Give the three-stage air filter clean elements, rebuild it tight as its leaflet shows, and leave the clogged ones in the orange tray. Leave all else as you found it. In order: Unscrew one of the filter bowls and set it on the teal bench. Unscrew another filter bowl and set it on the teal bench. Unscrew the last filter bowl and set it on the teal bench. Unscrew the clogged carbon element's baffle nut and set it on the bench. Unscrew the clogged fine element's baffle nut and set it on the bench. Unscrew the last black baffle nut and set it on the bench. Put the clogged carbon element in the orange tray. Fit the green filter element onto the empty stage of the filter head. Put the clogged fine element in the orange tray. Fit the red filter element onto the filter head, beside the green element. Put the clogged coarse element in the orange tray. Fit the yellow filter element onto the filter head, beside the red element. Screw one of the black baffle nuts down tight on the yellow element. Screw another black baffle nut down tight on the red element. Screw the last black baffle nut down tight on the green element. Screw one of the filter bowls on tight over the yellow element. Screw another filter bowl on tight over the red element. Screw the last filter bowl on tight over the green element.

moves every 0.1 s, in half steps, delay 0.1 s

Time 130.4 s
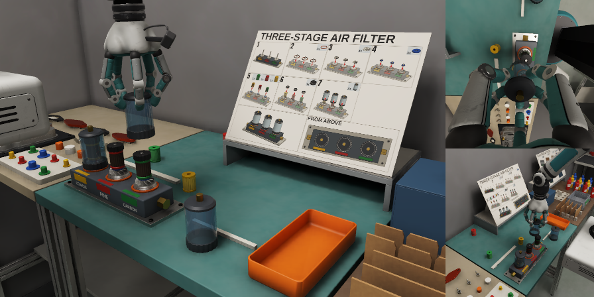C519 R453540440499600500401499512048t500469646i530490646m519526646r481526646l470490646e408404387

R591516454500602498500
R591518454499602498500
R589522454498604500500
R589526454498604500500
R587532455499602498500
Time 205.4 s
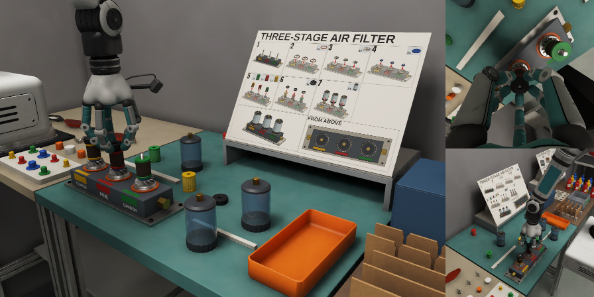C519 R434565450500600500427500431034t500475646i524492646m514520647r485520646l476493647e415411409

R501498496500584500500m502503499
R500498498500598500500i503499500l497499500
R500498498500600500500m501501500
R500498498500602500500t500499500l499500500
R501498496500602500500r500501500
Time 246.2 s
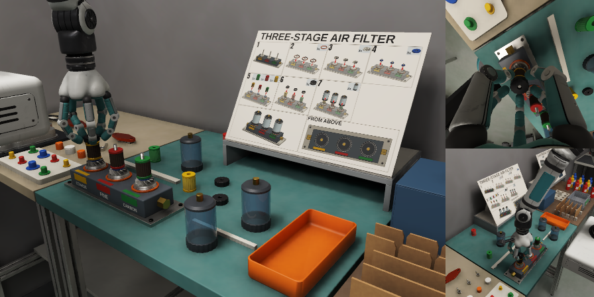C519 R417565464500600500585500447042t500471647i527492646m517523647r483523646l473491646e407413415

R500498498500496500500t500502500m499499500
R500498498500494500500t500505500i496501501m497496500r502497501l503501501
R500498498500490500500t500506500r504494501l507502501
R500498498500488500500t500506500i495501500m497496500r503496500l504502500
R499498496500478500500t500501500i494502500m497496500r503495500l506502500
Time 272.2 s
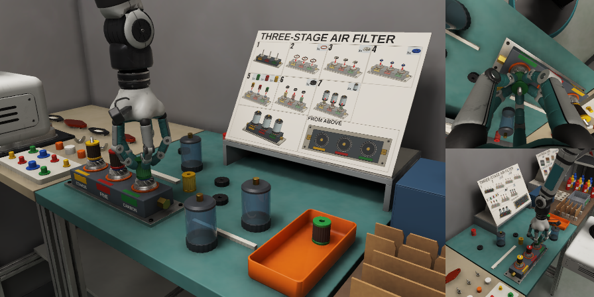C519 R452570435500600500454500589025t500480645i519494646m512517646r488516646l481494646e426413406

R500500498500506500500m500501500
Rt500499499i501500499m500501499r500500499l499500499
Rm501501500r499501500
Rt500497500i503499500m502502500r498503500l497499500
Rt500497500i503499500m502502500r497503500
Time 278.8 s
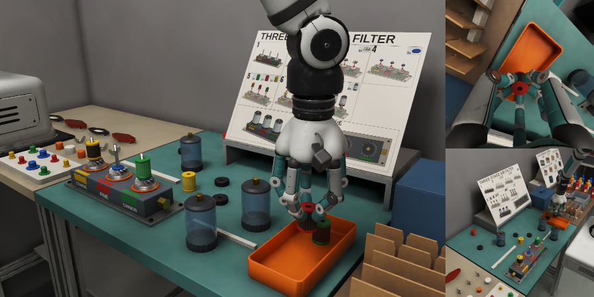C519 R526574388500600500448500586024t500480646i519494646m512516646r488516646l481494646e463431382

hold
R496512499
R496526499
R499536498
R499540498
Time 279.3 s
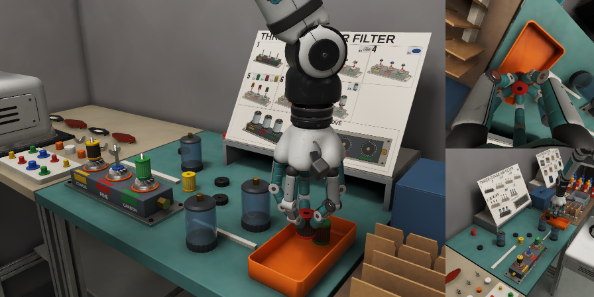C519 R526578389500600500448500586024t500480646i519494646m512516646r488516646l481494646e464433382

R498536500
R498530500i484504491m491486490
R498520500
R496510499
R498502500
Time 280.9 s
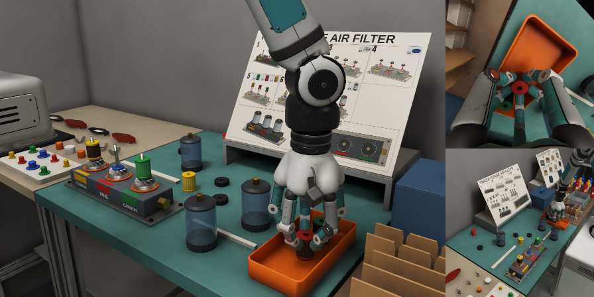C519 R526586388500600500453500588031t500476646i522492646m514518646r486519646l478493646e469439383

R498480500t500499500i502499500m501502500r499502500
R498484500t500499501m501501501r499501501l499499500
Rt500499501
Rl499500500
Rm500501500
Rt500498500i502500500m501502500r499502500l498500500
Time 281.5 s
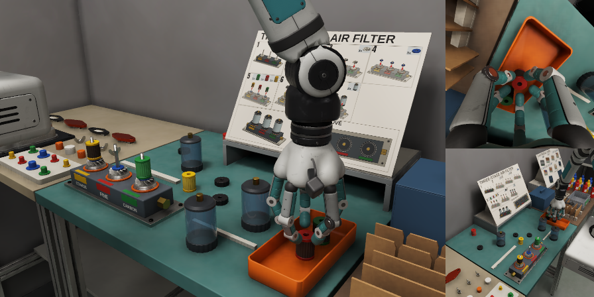C519 R526583389500600500453500588036t500474647i525491646m515521647r484521646l475492646e468437382

R499492498t500494500i505499500m503505500r497504500l495498500
R498480500t500491500i509498500m505507500r495507500l492497500
R496454509t500491500i509497500m505507500r495507500l491497500
R492430523m504505500
R484422550500502500500
R473430578
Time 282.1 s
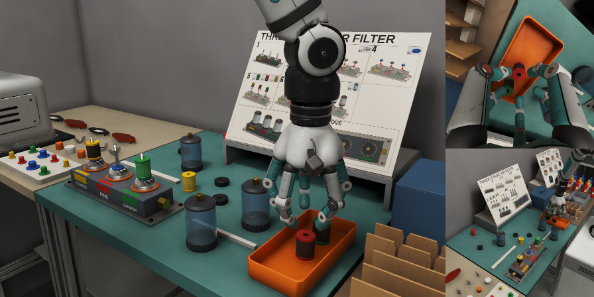C519 R525574391500600500453500588055t500463647i534489646m521529646r479528646l466489646e463431383

R463448600
R455466610
R446482612
R438492611500502500500
R431498607
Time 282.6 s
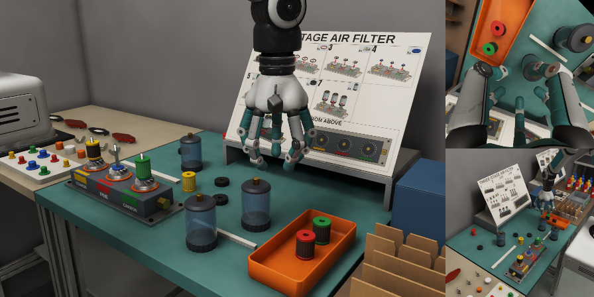C519 R514562418500600499454500589058t500463647i535488646m522530647r478529646l465489646e451423394

R426500601
R425500599
R423500599
R421502598502502500500
R421502598
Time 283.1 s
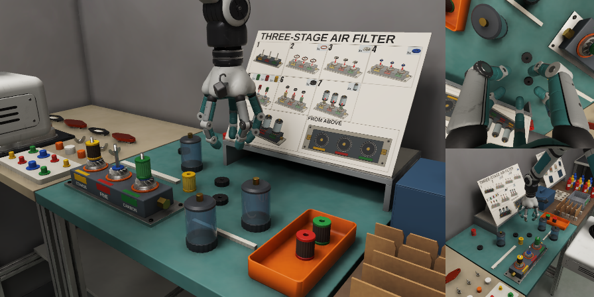C519 R494562446500600499455501589058t500463647i535488646m522530647r478529646l465489646e441421407

R425500599
R430500602
R441502609
R456500615502502500500
R482502619
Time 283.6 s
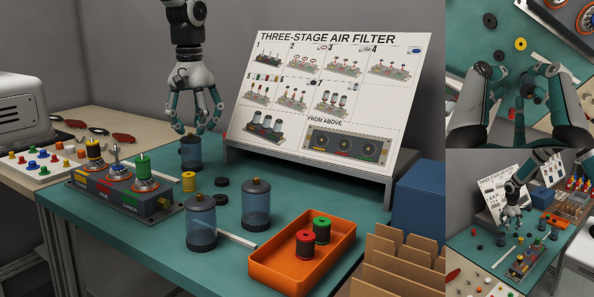C519 R474563475501600499456501590058t500463647i535488646m522530647r478529646l465489646e433424421

R506504621
R531508617
R550512609
R561518595504502501500
R566522586
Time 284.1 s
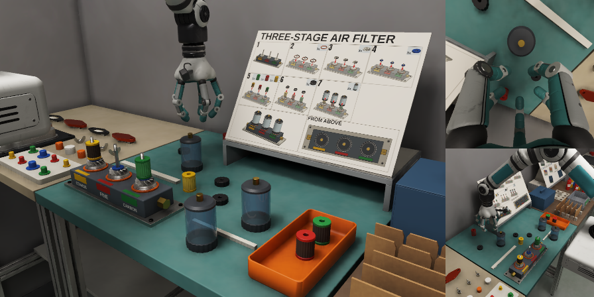C519 R477565508500600499456501590058t500463647i535488646m522530647r478529646l465489646e435441438

R561526570
R553532554
R549536545
R539540534
R526544521
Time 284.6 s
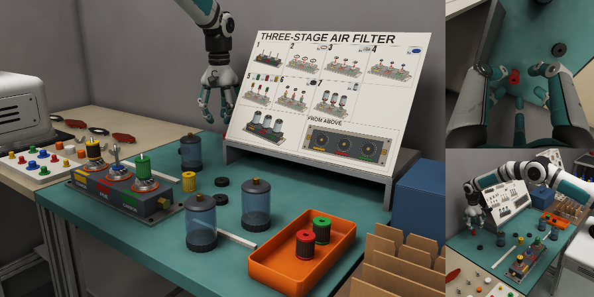C519 R492573527500600500457500590058t500463647i535488646m522530647r478529646l465489646e443468448

R512532509
R502512500500502500500
hold
hold
R501498496
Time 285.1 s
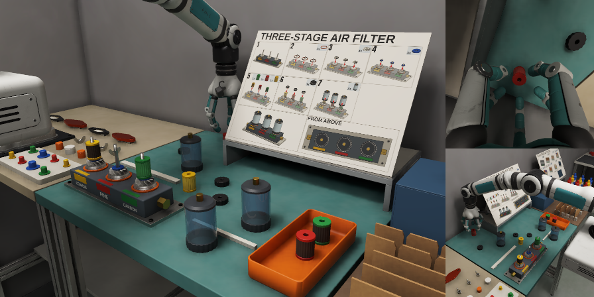C519 R495580531500600499458500591058t500463647i535488646m522530647r478529646l465489646e445480450

hold
hold
R503496495
hold
hold
hold
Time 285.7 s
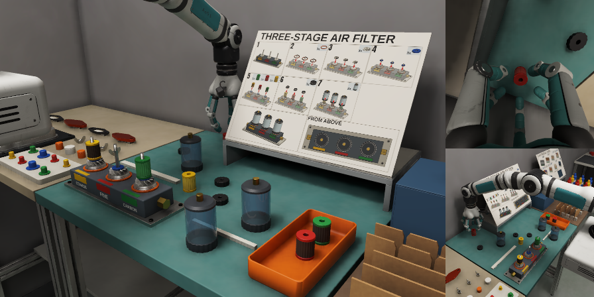C519 R496580530500600500458500591058t500463647i535488646m522530647r478529646l465489646e445480450

R499512498t500502500i499501500m499498500r501499500l501500500
R499526498t500506500i496502500m497496500r503496500l504501500
R499532498t500509500i492503500m495493500r505493500l508503500
R499526498t500510500i490503500m494491500r506491500l510503500
R499518498t500511500i489503500m493491500r507491500l511504500
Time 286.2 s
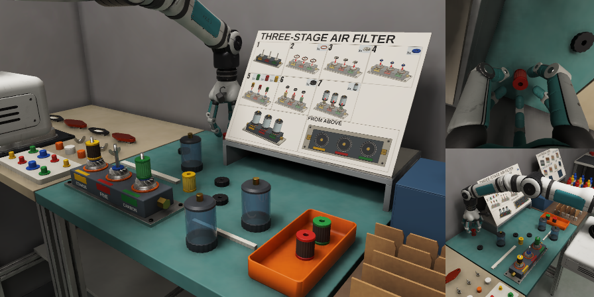C519 R496585531500600499458500591049t500468647i532490646m519526647r481526647l468490646e445484450

Rt500511500i489503500m493490500r507490500l511504500
R499500496t500502499i498501499m498498499r502498499l502501499
Rt500505497i493502496m495493496r505494496l507502496
Rt500510494i488504493m491488492r508489492l512504493
Rt500512494i485505492m490486491r510487491l514505492
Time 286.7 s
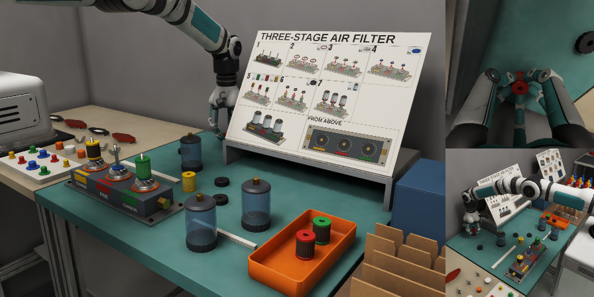C519 R495588531500600500458500591028t500478646i522493646m513518646r487517646l479493646e445486450

Rt500509496i489504495m492489493r507490494l511503495
Rt500507497i492503496m493492495r505492496l508502497
hold
R499496496
hold
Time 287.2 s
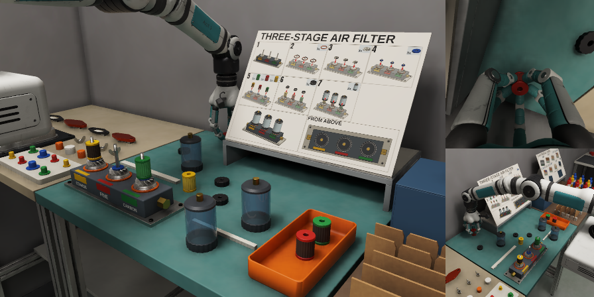C519 R495588531500600500458500591026t500479646i520493645m513517646r488517646l480494645e445486450

hold
hold
R499492498
R497480495
R491450486
R483426475
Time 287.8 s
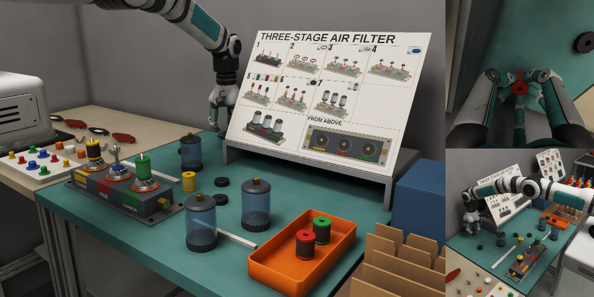C519 R495586530500600500458500591026t500479646i520493645m513517646r488517646l480494645e445484450

R471424460t500508496i491504496m493491494r506491495l510502495
R460436445
R453442437500500500500t500509496i490504496m492490494r506490495l511503495
R444446425t500510495i488505494m491489493r507489493l512503493
R437452413t500511495i487505493m491488492r508488493l513503493
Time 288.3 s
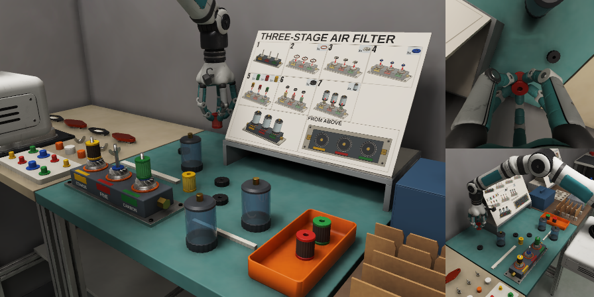C519 R486568519500600500458500591026t500479646i520493646m512517646r488516646l481494645e440454443

R428458405
R425462402
R424464399
R422466397
R422466397
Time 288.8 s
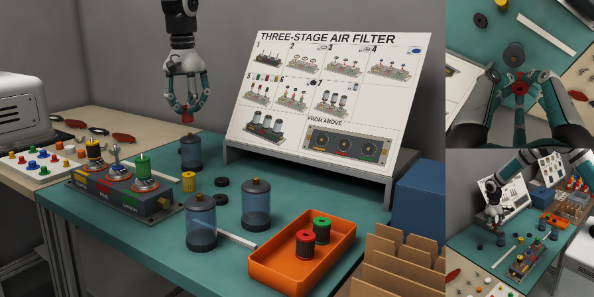C519 R467557494501600501458500591025t500480646i520493645m512517646r488516645l481494645e429426427

R424468397
R424470397
R422474399
R423484401
R430496407
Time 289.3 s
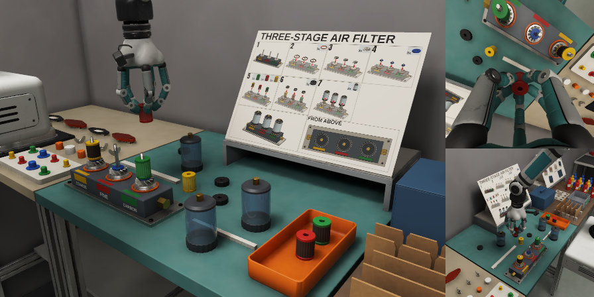C519 R446549466501600501458500591025t500480646i520493645m513517646r488516645l481494645e414410405

R449516430t500509495i490504495m492490494r506490495l510503495
R470530456t500510495i488504494m491488493r507489494l512503494
R486530480i490504495m492490494r506490495l511502495
R498522493t500507496i492503496m494492495r505492496l508501496
hold
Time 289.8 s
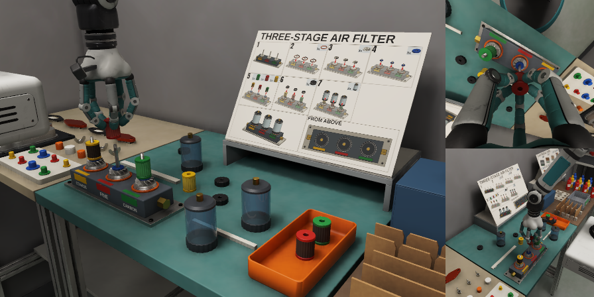C519 R434553450500600500458500591025t500480646i520493646m513517646r488516646l481494645e409407398

hold
R500498498
hold
hold
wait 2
R502500499
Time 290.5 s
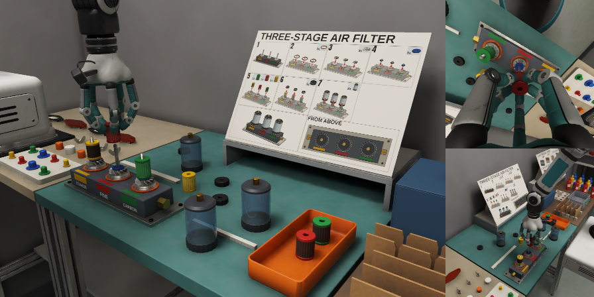C519 R434555450500600500458500591026t500479646i520493646m513517646r488516646l480493645e410407399

hold
hold
hold
R501502496
R501504496
R501508496
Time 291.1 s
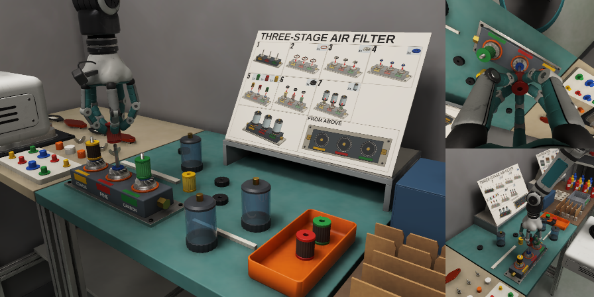C519 R434555450500600500458500591026t500479646i520493646m513517646r488516646l480493645e410407400

R501510496
R500508498
R500504498
hold
hold
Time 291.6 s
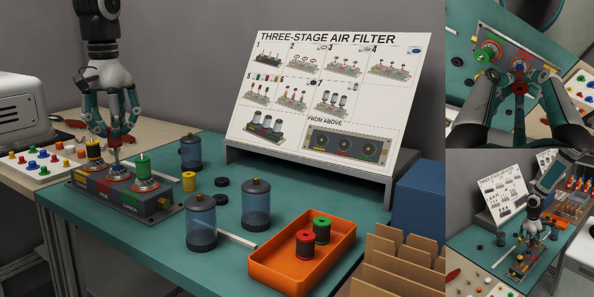C519 R434558450500600500458500591026t500479646i520493646m513517646r488516646l480493645e411408402

hold
R500512498
R500528498
R501540496
R501542496i492502496l509503495
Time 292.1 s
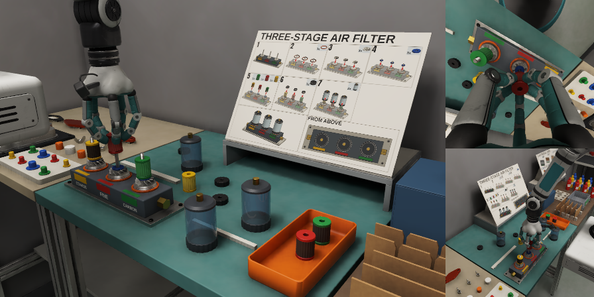C519 R434562450500600500458500591026t500479646i520493646m513517646r488516646l480493645e413409405

R500534498
R500524498
R501514496
R501508496
hold
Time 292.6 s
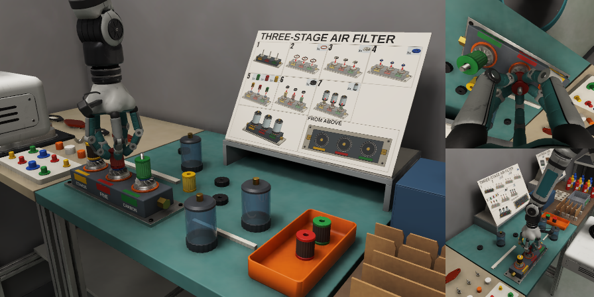C519 R435570450500600500458500591026t500479646i520493646m513517646r488517646l481494645e417414413

Ri491503496m493491495r505491495
Rt500509496i490504495m492490494r506490494l511502495
Rt500510495i488504494m491488493r507488493l513503494
Rt500508496i490504495m493491494r506491494l510503495
R500500498500502500500t500503499i497501499m498497499r502497499l503501499
R500500498500504500500t500499500i501500500m500501500r500501500l499500500
R499500498500504500500m500501500r499501500
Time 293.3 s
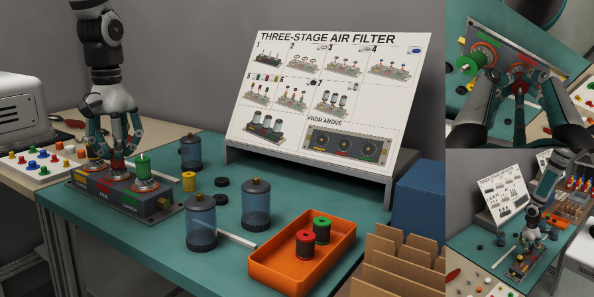C519 R435570450500600500459500591026t500479646i521493646m513517646r488517646l480494645e417414413

R499500496500504500500t500499500i501500500m500501500l499500500
Ri501500500m501501500r499501500
Rt500497500i503499500m502502500r498502500l497499500
hold
R500498498m502502500r498503500
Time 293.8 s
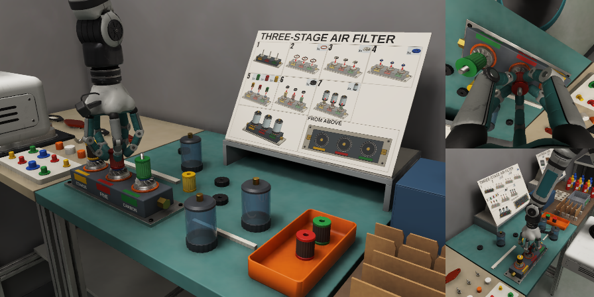C519 R434570450500600500461500592032t500476646i523492646m515519646r486519646l478493645e417414413

R500494498t500498500m501502500
R500478498t500495501i505499501m503505501r497505501l495498501
R498456500t500492501i508498501m505507501r495507501l491497501
R487440509t500490501i510497501m506508501r494508501l490496501
R470438522t500493500m504506500r496506500
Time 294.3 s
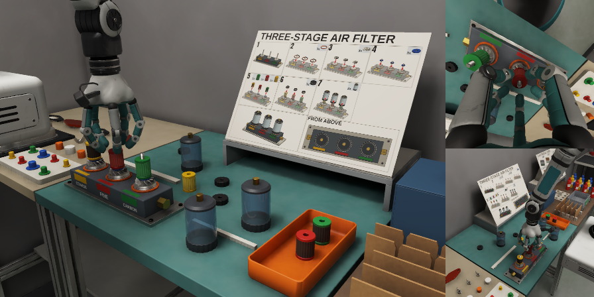C519 R434564450500600500461500592047t500468647i529490647m519525647r482525647l471491646e415411409

R444462546
R425492564
R435520554l499500500
R459532533
R482524514
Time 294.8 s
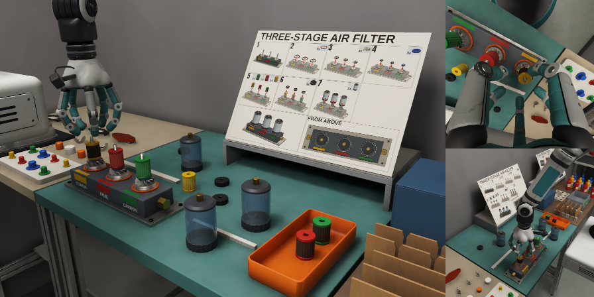C519 R418560463501600499461501592058t500463647i535488647m522530647r479530647l465488647e406410409

hold
hold
hold
R499512498t500502500i498501500m498498500r501499500l502501500
R499526498t500506500i494502500m496495500r503496500l505502500
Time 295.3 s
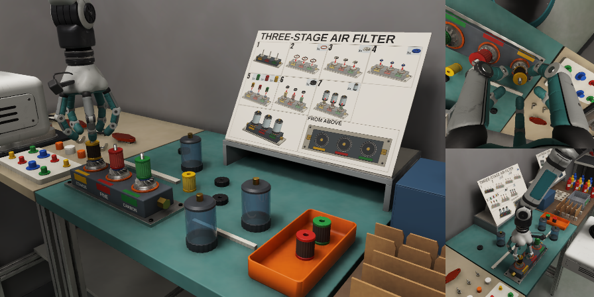C519 R417562464500600500461500592058t500463647i535488647m522530647r479530647l465488647e406412413

R500532498t500509500i491503500m495493500r505493500l508503500
R500528498t500510500i489503500m494491500r506491500l510503500
R501516496t500511500i489504500m493491500r507490500l511504500
R501506496t500511500i489504500m493490500r507490500l512504500
Rt500506499i494502499m496495499r503495499l506502499
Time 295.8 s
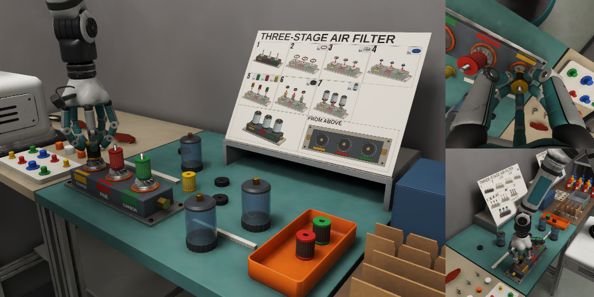C519 R417569464500600500461500592031t500477647i522493647m514519647r486520647l477493647e408415419

Rt500501499i495502499m499498499r501499499l505502499
R500500498t500505497i492502496m495493496r505494496l507502496
Rt500510495i487504492m491488492r509488493l513504493
Rt500513493i482506489m489484489r511485490l517505489
Rl517506490
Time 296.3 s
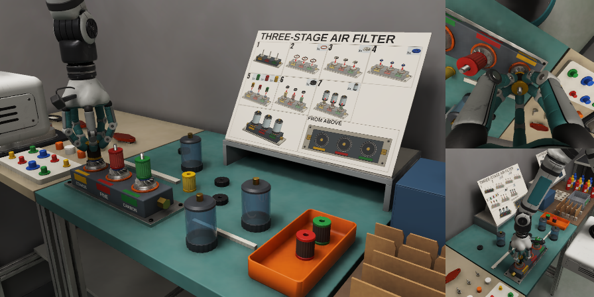C519 R417570464500600500461500592025t500480646i519494647m512517647r487517646l480494647e408416420

R500494498t500512494i483505491m490485491r511486491l516506491
R500476498
R500454498
R500436498
R503426495
